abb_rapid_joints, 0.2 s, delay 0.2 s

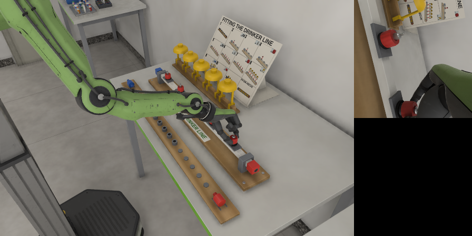R joints 8 26 61 -26 -16, 514 -474 102, 10 -59 -80, 98 18 -1, 12, tips 15 27 124, 15 64 125, 7 44 72, -10 41 63. Torso joints 937. Base. Camera -48 -939 786, 45 63 -63, 78 -62 -7
MoveAbsJ [8.0,26.0,60.9,-25.6,-16.5], vmax, fine, tool0;
g_MoveTo 12.1;
Set_thumb [14.8,27.0,124.1];
Set_index [15.0,64.5,125.3];
Set_middle [6.7,43.8,71.7];
Set_ring [-9.9,40.6,63.4];
Set_torso [936.7];
Set_base [0.0,0.0,0.0];

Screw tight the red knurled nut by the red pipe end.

MoveAbsJ [10.1,26.0,60.4,-31.2,-8.5], vmax, fine, tool0;
g_MoveTo 0.0;
Set_thumb [15.9,41.4,120.4];
Set_index [17.1,51.0,121.7];
Set_middle [6.8,44.0,67.3];
Set_ring [-9.9,40.6,59.8];
